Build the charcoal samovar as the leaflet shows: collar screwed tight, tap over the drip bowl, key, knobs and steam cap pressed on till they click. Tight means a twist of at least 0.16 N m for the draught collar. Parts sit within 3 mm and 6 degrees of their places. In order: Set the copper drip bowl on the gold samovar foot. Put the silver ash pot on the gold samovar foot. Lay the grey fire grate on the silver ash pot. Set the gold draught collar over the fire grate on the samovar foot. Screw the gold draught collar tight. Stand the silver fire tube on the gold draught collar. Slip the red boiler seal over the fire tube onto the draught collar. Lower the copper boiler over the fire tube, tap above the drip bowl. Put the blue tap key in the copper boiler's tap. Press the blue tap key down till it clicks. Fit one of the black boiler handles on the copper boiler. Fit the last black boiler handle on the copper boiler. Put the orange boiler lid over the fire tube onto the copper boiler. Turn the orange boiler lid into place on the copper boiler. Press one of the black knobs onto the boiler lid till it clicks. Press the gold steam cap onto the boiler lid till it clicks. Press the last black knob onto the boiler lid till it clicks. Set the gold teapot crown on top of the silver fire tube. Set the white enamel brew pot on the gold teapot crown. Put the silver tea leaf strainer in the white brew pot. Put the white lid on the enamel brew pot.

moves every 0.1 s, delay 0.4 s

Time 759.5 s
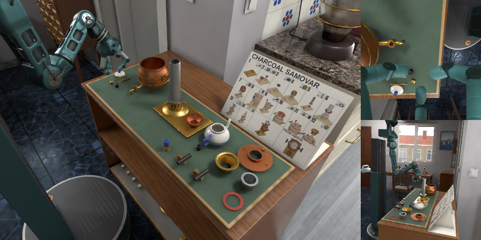C542 R424655502500600501401500486035t500470637i521512637m480512637e381625445

B500500498
B500500494
B500500487
B500500479
B500500472
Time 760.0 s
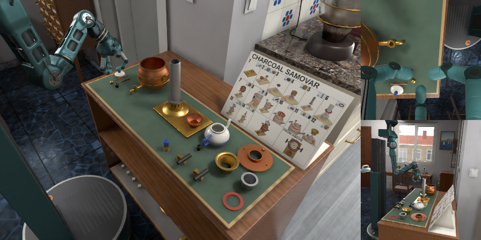C542 R424655501500600501401500486028t500477637i519511637m481511637e381625445

B500500465
B500500459
B500500453
R501500499 B500500448
B500500442
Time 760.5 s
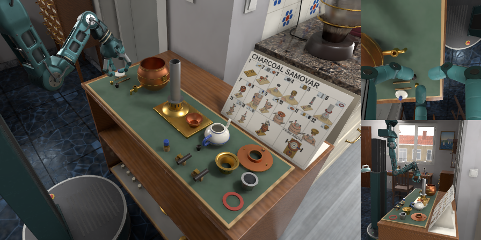C542 R429655497500600501400500493028t500478637i519511637m481511637e382625444

B500500437
B500500432
B500500429
B500500425
B500500422
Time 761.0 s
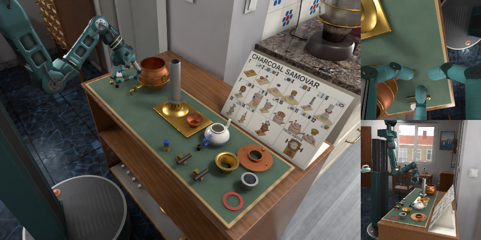C542 R443655482500600501401500513028t500478637i519511637m481511637e386625439

B500500419
B500500416
B500500416
B500500414
B500500415
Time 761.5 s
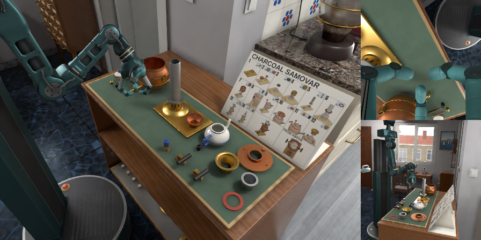C542 R456655457500600501408500539028t500478637i519511637m481511637e389625432

B500500415
B500500416
B500500416
B500500419
B500500421
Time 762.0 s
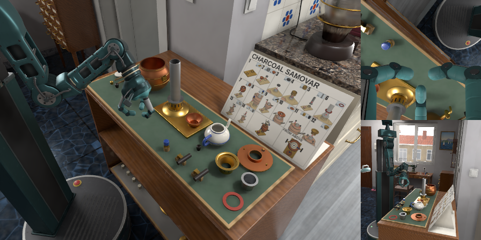C542 R463655425500600501425500566028t500478637i519511637m481511637e391625422

B500500425
B500500430
B500500434
B500500438
B500500442
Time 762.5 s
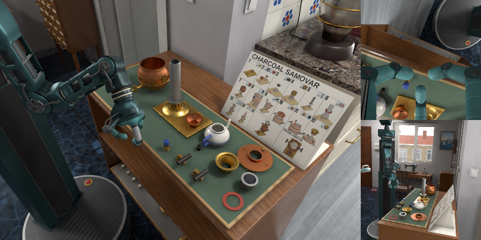C542 R459655394501600501448500586028t500478637i519511637m481511637e390625413

B500500449
B500500455
B500500461
B500500467
R500500501 B500500474
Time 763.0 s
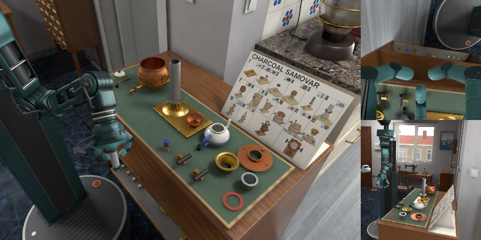C542 R450655372501600500470500595028t500478637i519511637m481511637e387625406

B500500481
B500500488
R501500501 B500500495
B506500499
B517500500
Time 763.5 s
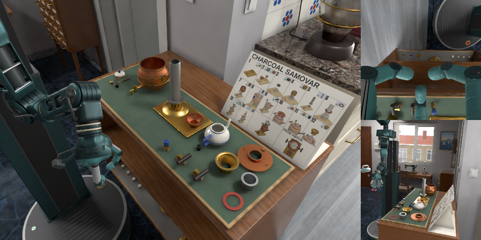C542 R443655361501600500482500598028t500478637i519511637m481511637e384625403

B531500500
B543500501
R503502495501500501500 B553500501
B559500501
B563500500
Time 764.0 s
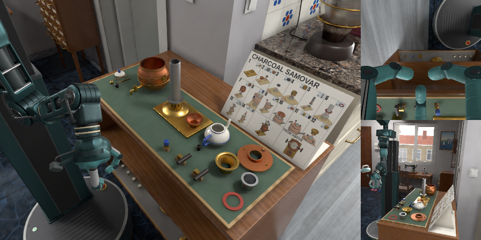C542 R444654358501600500484500599028t500478637i519511637m481511637e386625400

R500500501 B563500500
B560500501
B556500501
B547500500
B536500500
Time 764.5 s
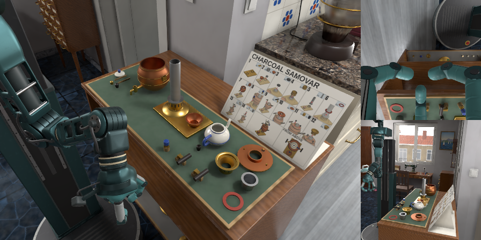C542 R465654335500600500484500599028t500478637i519511637m481511637e405625378

B523500500
hold
hold
hold
hold
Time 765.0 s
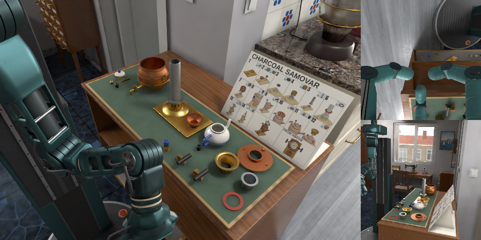C542 R485657312499600502484498599028t500478637i519511637m481511637e424625358

hold
hold
hold
hold
hold
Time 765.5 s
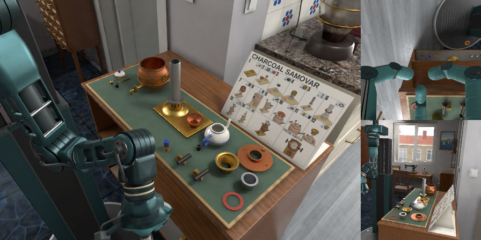C542 R480654317501600500484501599028t500478637i519511637m481511637e424625357

hold
R508505506500497500500
R519511512500493500500
R527516522500488500500
R532518531500484500500
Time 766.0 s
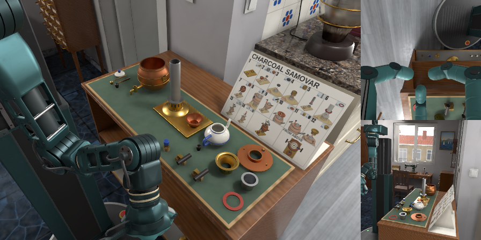C542 R482654315500600500484500599028t500478637i519511637m481511637e425625356

R535520536500482500500
R537522537500482499500
R538523536500482499500
R539523536500482499500
R539523537501481499500
